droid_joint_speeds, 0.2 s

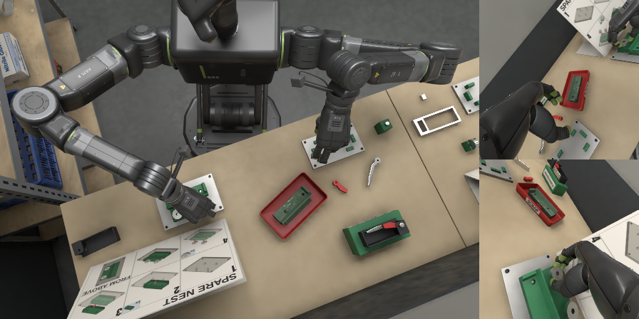R joints 123 41 -111 110 100 -43 8, 483 -65 55, 0 0 -100, 51 86 0, 21, tips 15 27 124, 24 62 126, 6 64 126, -10 42 56, -22 42 51. L joints 138 75 -80 140 100 -95 62, 330 247 191, 0 0 -100, -100 8 0, 52, tips 15 -13 124, 23 -80 125, 6 -81 125, -10 -41 66, -21 -39 59. Torso joints 181. Base. Camera 574 44 1009, -23 0 -97, -1 100 0

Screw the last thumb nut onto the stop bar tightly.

[0.40, -0.21, -0.34, 0.40, -1.24, -0.18, 2.53, 0.94, 0.000, 0.000, 0.000, 0.000, 0.000, 0.000, 0.000, 0.000, 0.000, 0.000, 0.000, 0.000, 0.000, 0.000, 0.000, 0.01, 0.00, 0.01, 0.00, 0.01, -0.01, 0.00, 0.46, 0.000, 0.000, 0.000, 0.000, 0.000, 0.000, 0.000, 0.000, 0.000, 0.000, 0.000, 0.000, 0.000, 0.000, 0.000, -0.003, 0.000, 0.000, 0.00]
